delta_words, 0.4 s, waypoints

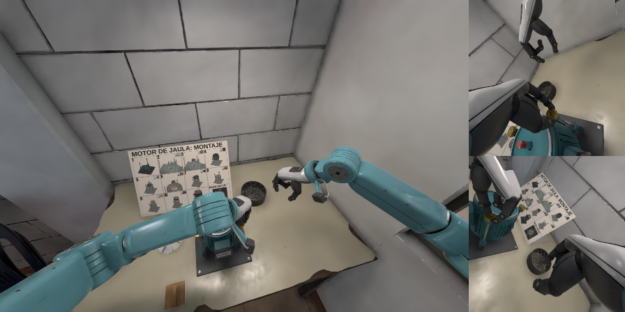R 172 445 341, -1 100 0, -69 0 73, 23, tips 15 20 124, 15 73 126, 6 43 74. L 20 474 250, 0 100 0, -48 0 -88, 1, tips 7 -36 124, 24 -59 125, 7 -45 69. Base. Camera 1432, 0 63 78, 100 0 0

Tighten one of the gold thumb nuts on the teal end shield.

R right 0 close 1t500500500i500500500m500500500 L right 0 open 1t494501500i506499500m500500500 B500500500
